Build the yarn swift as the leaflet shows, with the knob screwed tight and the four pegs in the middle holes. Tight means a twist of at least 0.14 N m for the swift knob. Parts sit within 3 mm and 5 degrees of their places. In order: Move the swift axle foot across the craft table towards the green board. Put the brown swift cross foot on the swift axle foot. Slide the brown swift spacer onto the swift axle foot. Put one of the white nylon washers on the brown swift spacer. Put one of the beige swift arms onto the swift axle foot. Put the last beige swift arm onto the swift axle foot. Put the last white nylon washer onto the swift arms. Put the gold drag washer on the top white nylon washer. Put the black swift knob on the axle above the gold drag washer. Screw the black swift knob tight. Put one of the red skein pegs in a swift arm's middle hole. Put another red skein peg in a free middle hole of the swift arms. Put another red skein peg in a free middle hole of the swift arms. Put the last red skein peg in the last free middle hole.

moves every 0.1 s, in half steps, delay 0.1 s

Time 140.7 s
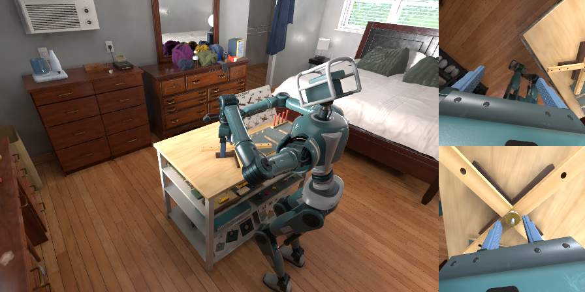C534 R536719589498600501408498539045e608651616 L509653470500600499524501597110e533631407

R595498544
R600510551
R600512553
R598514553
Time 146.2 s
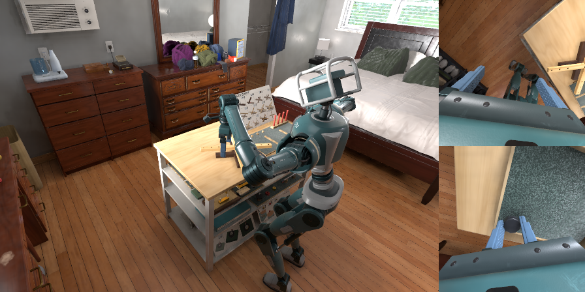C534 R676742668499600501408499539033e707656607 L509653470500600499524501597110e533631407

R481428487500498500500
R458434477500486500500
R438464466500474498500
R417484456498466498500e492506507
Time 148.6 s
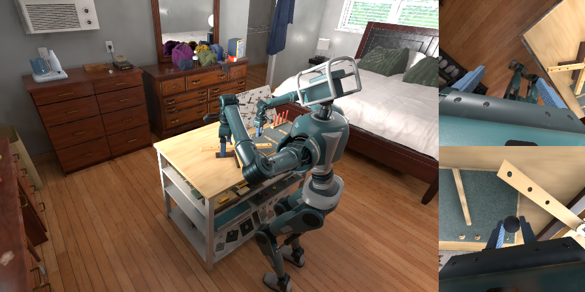C534 R569718608500600500445500416033e636648628 L509653470500600499524501597110e533631407

R404488440500464500500
R402486441500462500500
R402484443500464502500
R414486450500466502500
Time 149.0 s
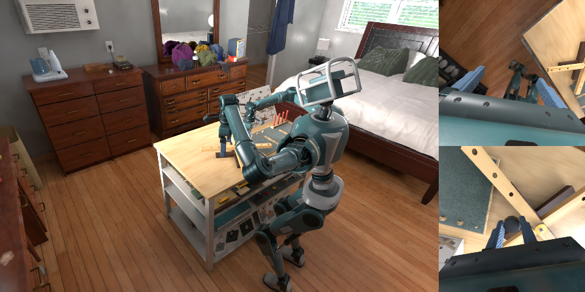C534 R548715596500600500470500405033e614648620 L509653470500600499524501597110e533631407

R429494461500470502500
R452518475500482500500
R471538486
R488532495
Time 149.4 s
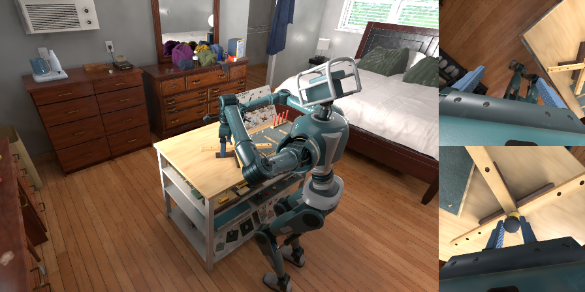C534 R535717588501600499487500401033e603651613 L509653470500600499524501597110e533631407

hold
hold
hold
R500500500
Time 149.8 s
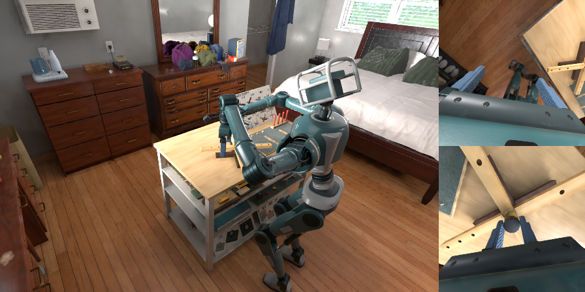C534 R534719588500600500487500401033e603652613 L509653470500600499524501597110e533631407

hold
R500502500
R498504502498500498500
R498506504
R498506502
R500508502
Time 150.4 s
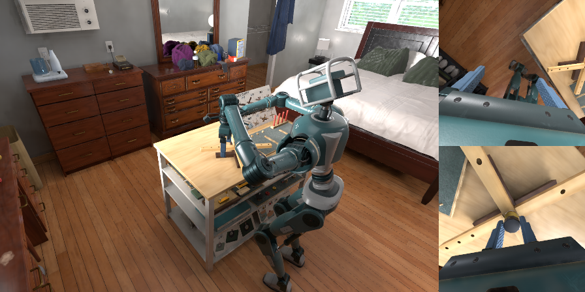C534 R534720588501600498487499401033e603653612 L509653470500600499524501597110e533631407

R500512502
R500514504
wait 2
R500510504
R500508504
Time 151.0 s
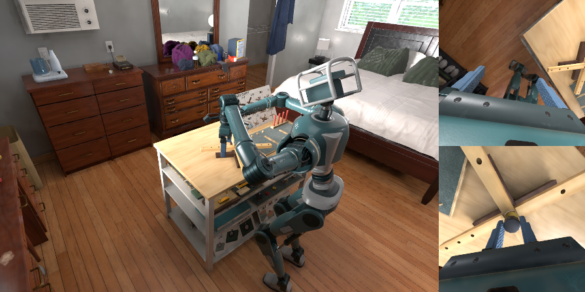C534 R534720588501600498487498401033e603653612 L509653470500600499524501597110e533632407

R500506506
hold
R500508504
R502508500
R502510500
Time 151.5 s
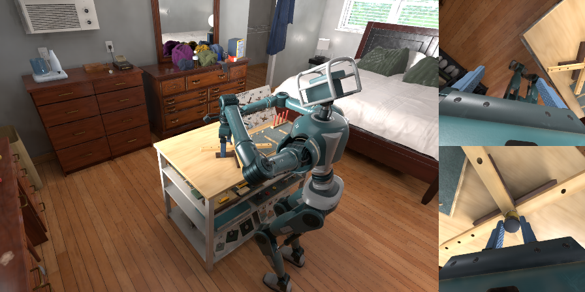C534 R534720589501600499487499401033e603653612 L509653470500600499524501597110e533631407

R502512502
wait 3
R504510500
R504506500
R504506502
hold
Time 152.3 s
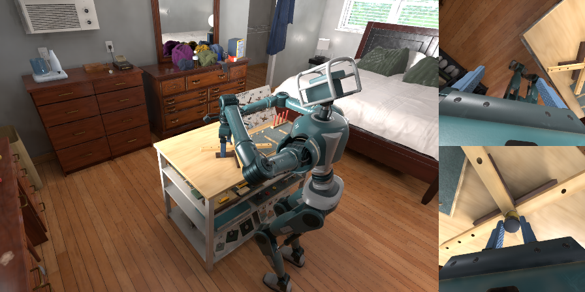C534 R534720589501600499487499401033e603653613 L509653470500600499524501597110e533632407

R504506504
R502506504
R500506504
R498506502
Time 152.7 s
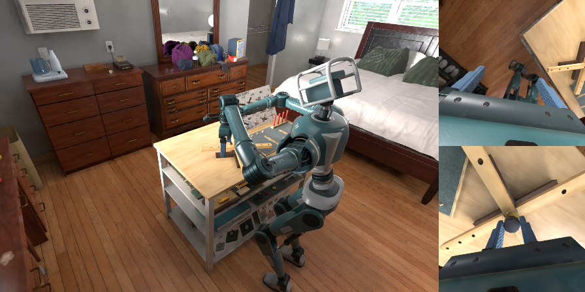C534 R534720589501600498487498401033e603653613 L509653470500600499524501597110e533631407

R496506500
R498506498
R500506496
R504506496
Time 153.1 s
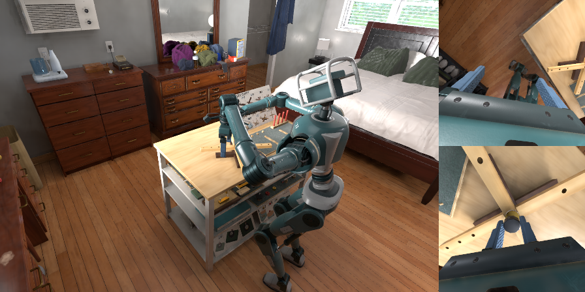C534 R534720589501600499487499401033e603653612 L509653470500600499524501597110e533631407

R506506498
R506506502
R502506504
R498504504
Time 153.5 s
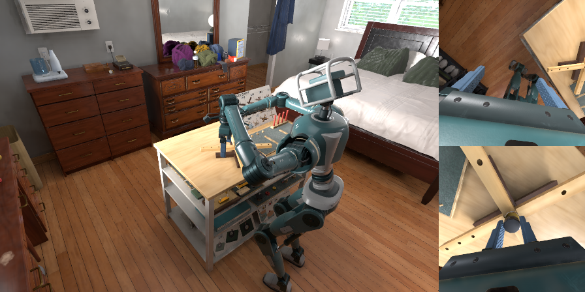C534 R534721588501600498487499401033e603653613 L509653470500600499524501597110e533631407

R498502502
R498504502
hold
R498502502
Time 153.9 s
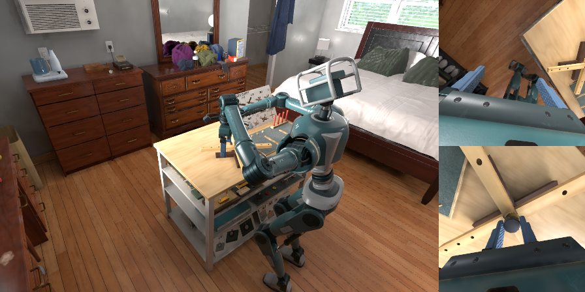C534 R534721589501600498487499401033e603654613 L509653470500600499524501597110e533631407

hold
hold
R498502502
R498504502500508500500
R498506502500548500500
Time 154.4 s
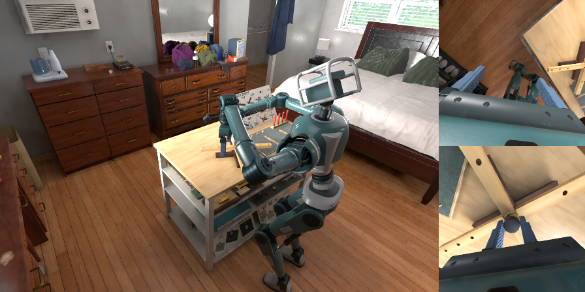C534 R534721589501600498485498401033e603654613 L509653470500600499524501597110e533631407

R498506504502590500500e500494502
R498506504502612500500
R498506504500616500500
R498506504500618500500
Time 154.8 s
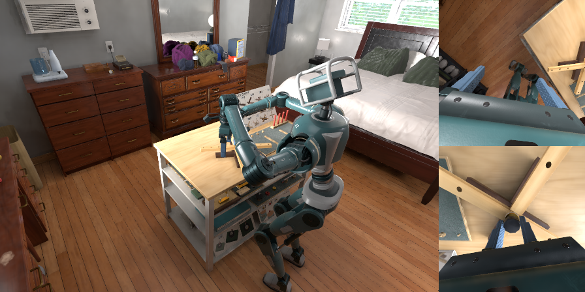C534 R534721588500600498423499436033e603653613 L509653470500600499524501597110e533631407

R498506504500618500500
R498506506500618500500
R500506506500618500500e500490500
R500506504500618500500
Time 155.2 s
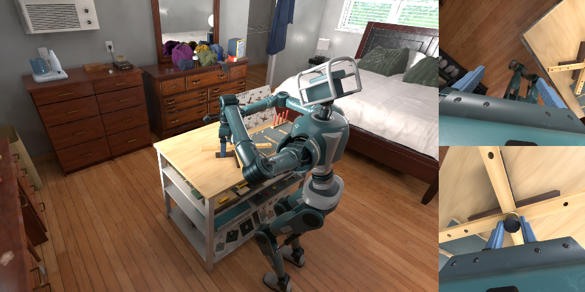C534 R534722588498600498401498515033e604652613 L509653470500600499524501597110e533631407

R502506502500616498500
R502506502500616498500
R504506502500618498500
R504508500500618498500
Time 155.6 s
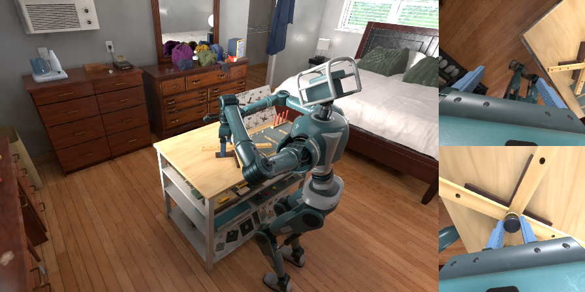C534 R533722588498600500437499577033e604651613 L509653470500600499524501597110e533631407

R504508500500618498500
R504508498500616498500
R504508498500618498500
R504508498498618500500
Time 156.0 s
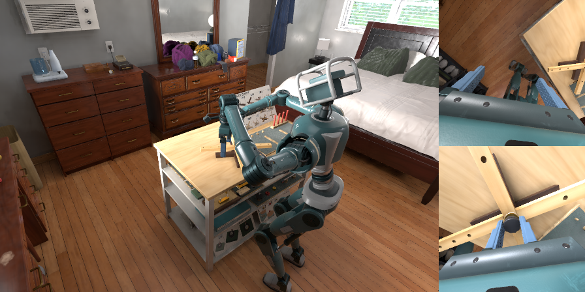C534 R533722589498600502526498596033e603650613 L509653470500600499524501597110e533631407

R504508496498616500500e496492496
R504508496498616500500
R502508496498618498500
R502508496498618500500
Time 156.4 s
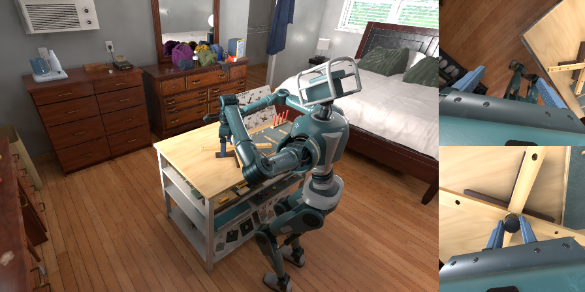C534 R533722589500600502590499545033e602648612 L509653470500600499524501597110e533631407

R500506496498616500500
R500506494498616500500
R498506494500616500500
R498506496500618502500
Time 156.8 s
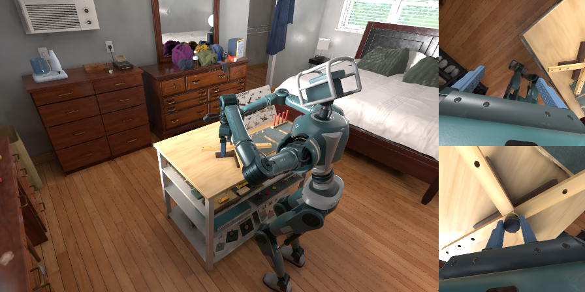C534 R533722589502600501593499463033e601647611 L509653470500600499524501597110e533631407

R498506496500610502500
R498504496500570502500
R496504496500528502500
hold
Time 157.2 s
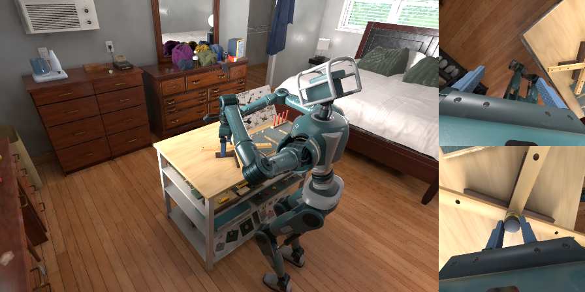C534 R534722589502600500562499422033e601647611 L509653470500600499524501597110e533631407

hold
R498504498500498502514
R498504498500490502512
R500504498498452500500
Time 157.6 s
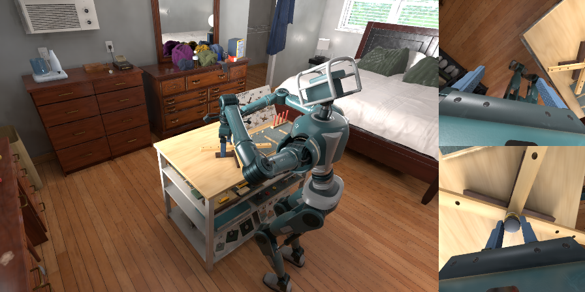C534 R533722589502600500564499423043e601647611 L509653470500600499524501597110e533631407

R502502498498410500500e502500502
R502500500498386500500
R500500500498382500500
R500500500498382500500
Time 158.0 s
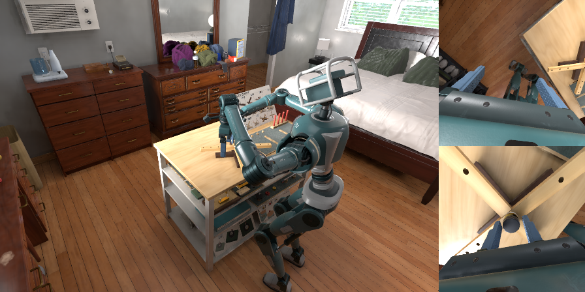C534 R533722589502600500599498486045e601648611 L509653470500600499524501597110e533631407

R500498500500380500500
R500498498500380500500
R500500498498380498500
R500500500498380498500
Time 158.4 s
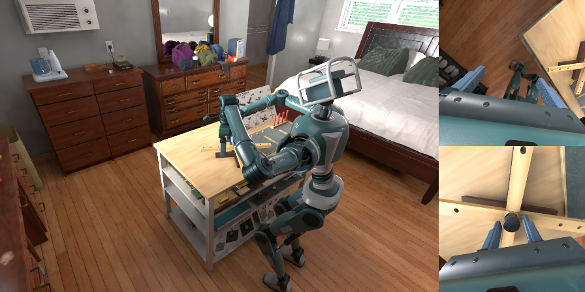C534 R533722588502600501574498567045e602649611 L509653470500600499524501597110e533631407

R500500500498380500500
R500500500498380500500
R500498500498382500500
R500498502498382500500e498500500
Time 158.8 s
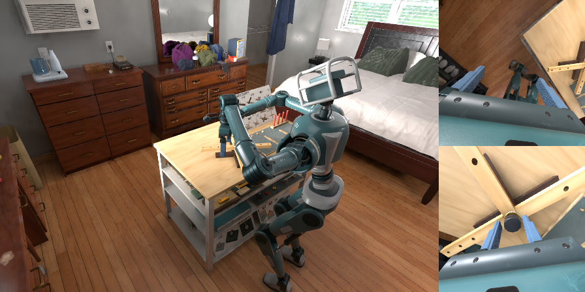C534 R533722588501600501497499600045e602651612 L509653470500600499524501597110e533631407

R500500502498380498500
R500500500500380498500
R500502498498380500500
R500500498498380500500
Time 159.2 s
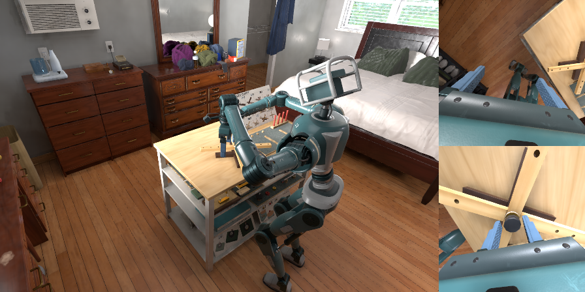C534 R533722587501600501422500562045e602651612 L509653470500600499524501597110e533631406

R500500502498380500500
R500498502498380498500
R502500500498382498500
R500500500498380500500
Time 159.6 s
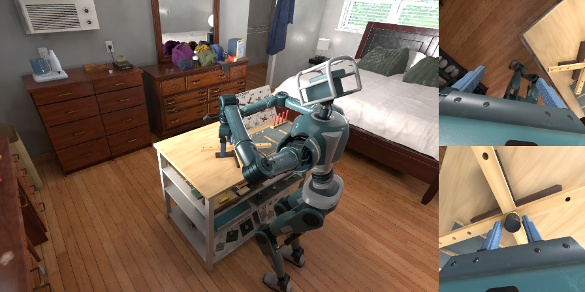C534 R534722588501600500402501480045e602653612 L509653470500600499524501597110e533631406

R500500500498380500500
R500500500498380500500
R500500500500380498500
R500500500500382498500e498496500
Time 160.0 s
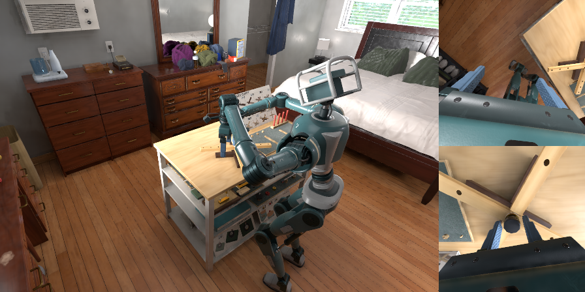C534 R534722588501600500452501412045e603654612 L509653470500600499524501597110e533631406

R500500500498390500460
R500500500498430500460
R498500500500482500461
R498502498502544500500
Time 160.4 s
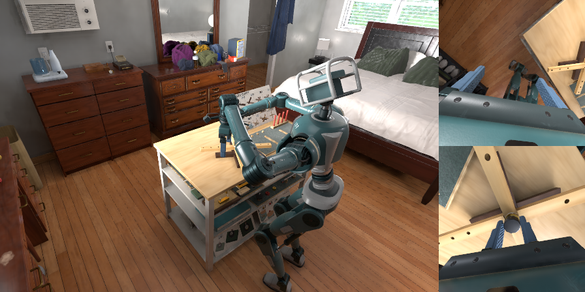C534 R534722589501600500501500400033e603653612 L509653470500600499524501597110e533631407

R498500498502590500500
R500500500502614500500
R500500500502620502500
R500500500502620502500e500494502
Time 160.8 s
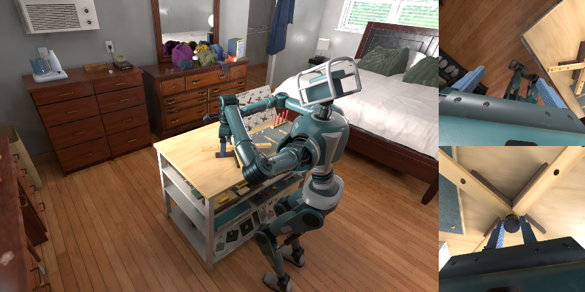C534 R534722588501600500433500425032e603653612 L509653470500600499524501597110e533631407

R500500500504620500500
R500500500504620500500
R502500502502620500500
R502500502502620500500e498490498 Le500502500
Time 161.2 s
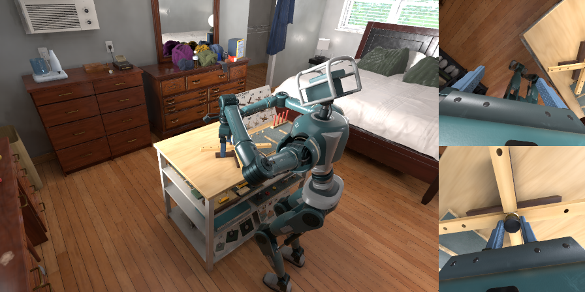C534 R534722587500600500400500503032e602652612 L509653470500600499524501597110e533631406

R502500502502620500500
R502500502502620500500
R502500500502620500500
R502500500502620500500
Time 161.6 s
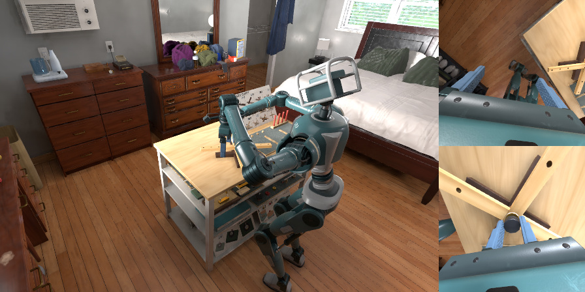C534 R533722588501600501438500578032e602651612 L509653470500600499524501597110e533631407

R502502500502620500500
R500500500504620500500
R500500498504620500500
R500500498504620500500e498486496
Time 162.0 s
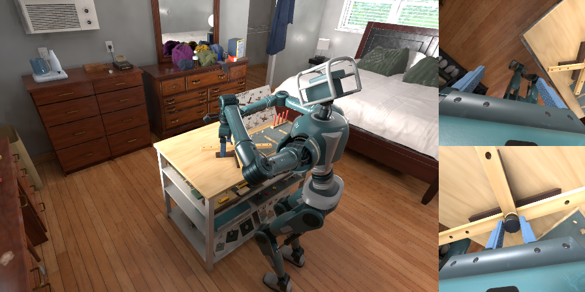C534 R533722588502600500520499598032e602651612 L509653470500600499524501597110e533631407

R500500498504620500500
R500500498504618500500
R500500498504618500500
R500500498502620500500
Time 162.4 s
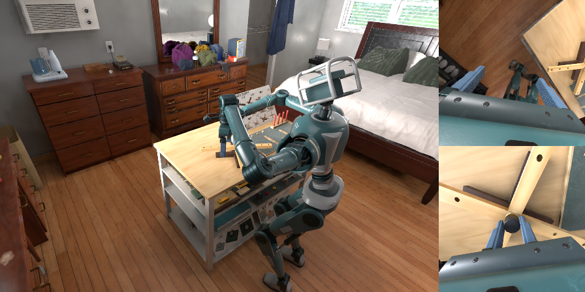C534 R533722589502600500588498548032e602649612 L509653470500600499524501597110e533631407

R500500498502620500500
R498500498502618500500
R498502498502618500500
R498502498502620500500
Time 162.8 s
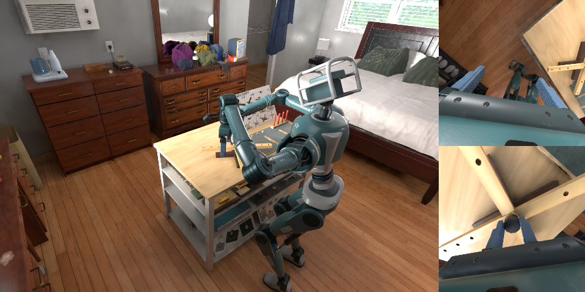C534 R534722589502600500597498475032e602648611 L509653470500600499524501597110e533631407

R498502498502612502500e494486494
R498502498502572502500
hold
hold
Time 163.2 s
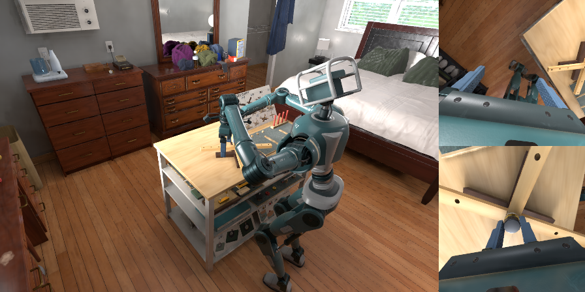C534 R534722589502600500562499421032e601646611 L509653470500600499524501597110e533631407

hold
R496502500500498500514
R496502500500490500513
R498502498500450500500
R500500500500408500500
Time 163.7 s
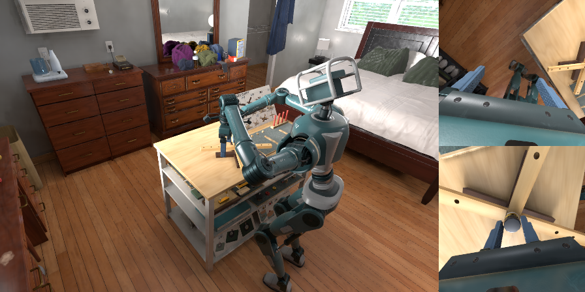C534 R534722589502600500567498425045e601646611 L509653470500600499524501597110e533631407

R500498500500386500500
R500498502498382500500
R500500500498380500500
R500500500498380500500
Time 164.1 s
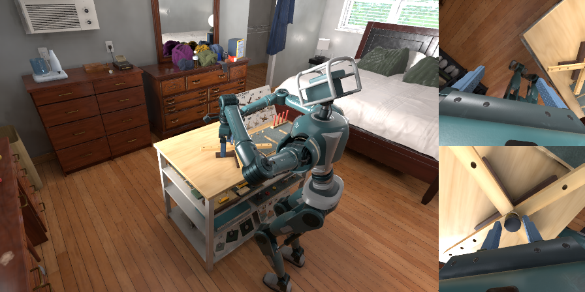C534 R533722589502600500600498497045e602648611 L509653470500600499524501597110e533631407

R500500500500380500500
R500500500500382498500
R500502498498382498500
R500502498498380498500
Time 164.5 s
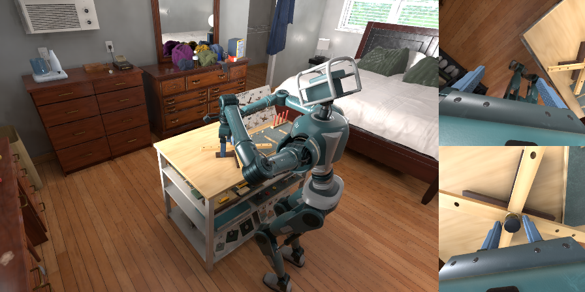C534 R533722588502600501567498574045e602650611 L509653470500600499524501597110e533631407

R500500500498380500500
R500498500498380500500
R500500502498380500500e500496500
R500500500498380498500
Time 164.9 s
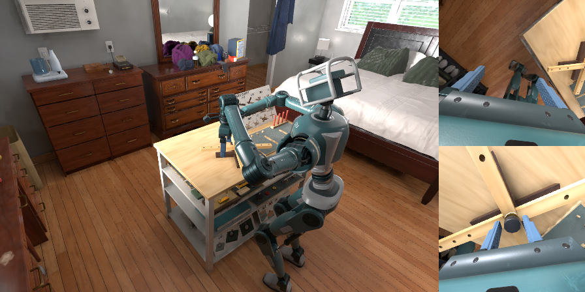C534 R533722588501600501486499599045e602651612 L509653470500600499524501597110e533632407

R500500500498380498500
R500500500498382500500
R500500500498382500500
R500500500498380500500
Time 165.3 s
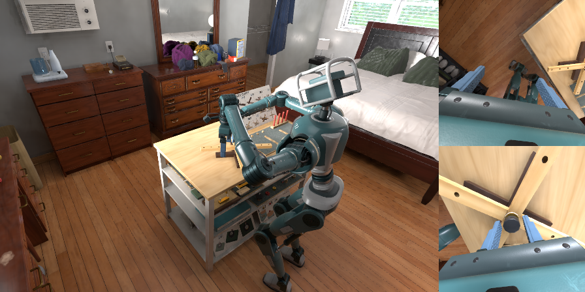C534 R533722588501600501415500553045e602652612 L509653470500600499524501597110e533632407

R498500500498380498500
R498500500498380498500
R500500498498380500500
R500500500498380500500
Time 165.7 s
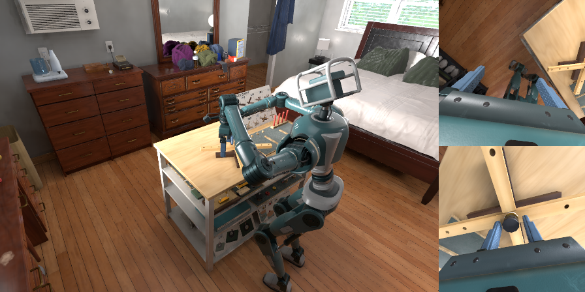C534 R534722588501600500405501469045e602653612 L509653470500600499524501597110e533632407

R500500500500382500500e500496500
R500500500500380500500
R500500500498380498500
R500500500498390498460
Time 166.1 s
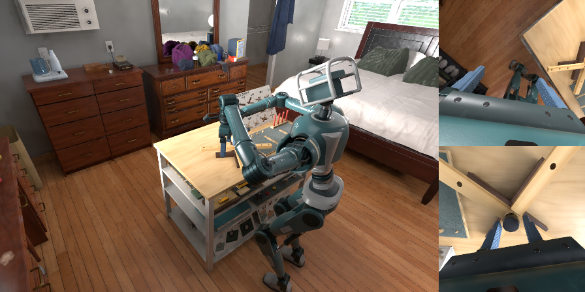C534 R534722588501600500462501407045e602653612 L509653470500600499524501597110e533631407

R500500500500430500460
R500500500500482500460
R500500502500544500465
R500500500502590500500
